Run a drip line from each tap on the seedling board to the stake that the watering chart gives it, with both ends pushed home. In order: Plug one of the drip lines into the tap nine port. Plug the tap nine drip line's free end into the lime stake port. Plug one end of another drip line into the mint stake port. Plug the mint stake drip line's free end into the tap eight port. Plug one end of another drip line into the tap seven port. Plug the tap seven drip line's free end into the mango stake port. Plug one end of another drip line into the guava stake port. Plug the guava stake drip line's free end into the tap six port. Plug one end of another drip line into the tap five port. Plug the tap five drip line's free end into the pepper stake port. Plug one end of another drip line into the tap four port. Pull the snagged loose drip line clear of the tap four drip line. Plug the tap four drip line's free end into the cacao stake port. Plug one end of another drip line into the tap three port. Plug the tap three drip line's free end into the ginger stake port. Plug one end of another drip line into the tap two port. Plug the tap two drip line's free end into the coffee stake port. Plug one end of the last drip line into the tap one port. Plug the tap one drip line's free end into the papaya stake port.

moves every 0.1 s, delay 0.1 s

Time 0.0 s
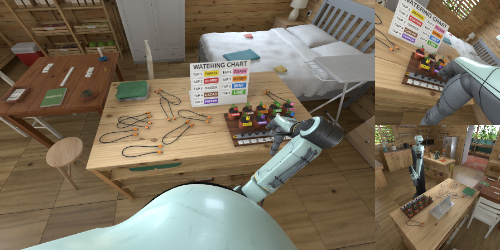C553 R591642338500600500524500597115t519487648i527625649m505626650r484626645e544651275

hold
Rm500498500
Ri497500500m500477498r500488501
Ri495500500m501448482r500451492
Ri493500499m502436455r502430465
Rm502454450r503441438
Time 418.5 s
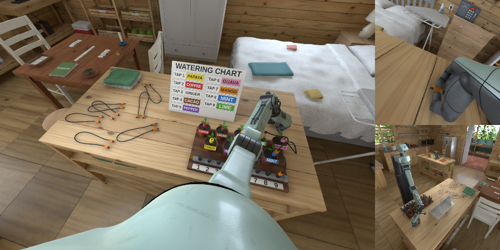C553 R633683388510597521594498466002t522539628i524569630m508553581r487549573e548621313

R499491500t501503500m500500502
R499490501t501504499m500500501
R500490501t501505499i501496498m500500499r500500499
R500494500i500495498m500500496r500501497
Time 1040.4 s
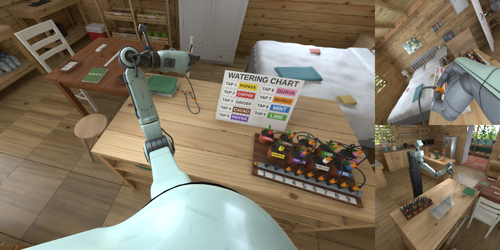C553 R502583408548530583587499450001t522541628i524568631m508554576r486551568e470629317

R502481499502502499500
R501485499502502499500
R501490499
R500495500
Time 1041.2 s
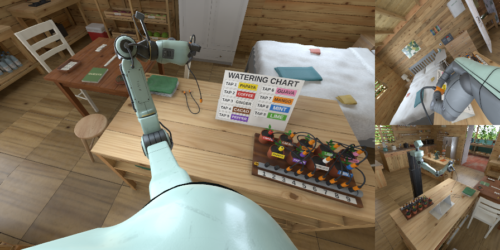C553 R503574407551527582585500447001t522541628i524568631m508554576r486551568e469623320

hold
hold
hold
hold
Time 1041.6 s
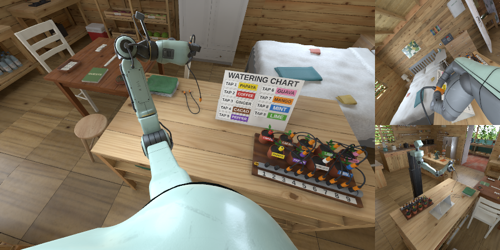C553 R503574407551527582585500447001t522541628i524568631m508554576r486551568e469623320

hold
hold
hold
hold
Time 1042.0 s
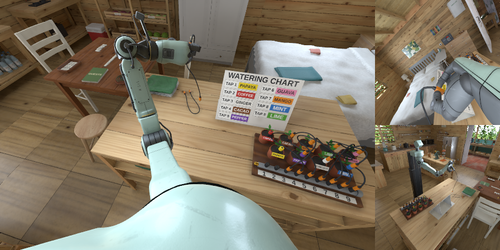C553 R503574407551527582585500447001t522541628i524568631m508554576r486551568e469623320

hold
hold
hold
hold
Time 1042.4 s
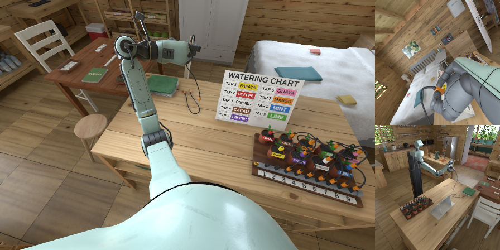C553 R503574407551527582585500447001t522541628i524568631m508554576r486551568e469623320

hold
hold
hold
hold
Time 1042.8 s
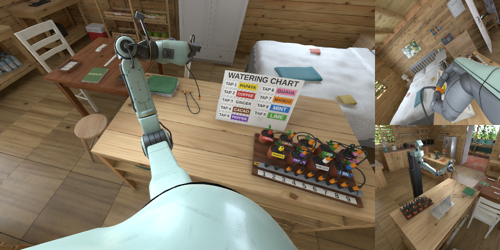C553 R503574407551527582585500447001t522541628i524568631m508554576r486551568e469623320

hold
hold
hold
hold
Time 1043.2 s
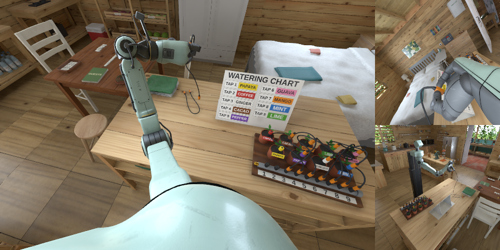C553 R503574407551527582585500447001t522541628i524568631m508554576r486551568e469623320

hold
hold
hold
hold
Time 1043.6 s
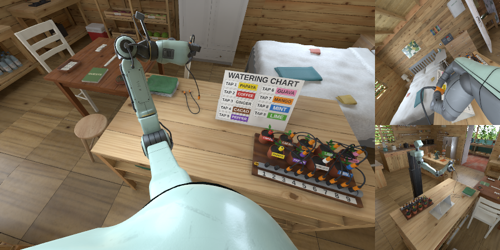C553 R503574407551527582585500447001t522541628i524568631m508554576r486551568e469623320

hold
hold
hold
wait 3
R501500495500501500500t503511496i502489493
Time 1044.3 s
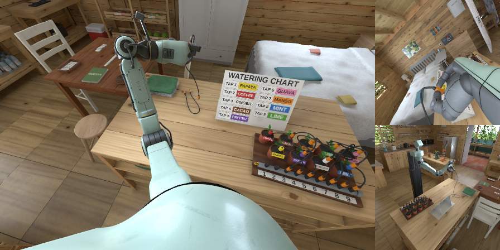C553 R503574407551527582585500447001t522541628i524568631m508554576r486551568e469623320

R503501491500502500500
R505501486500503500500
R506502482500504500500
R508503478500505500500
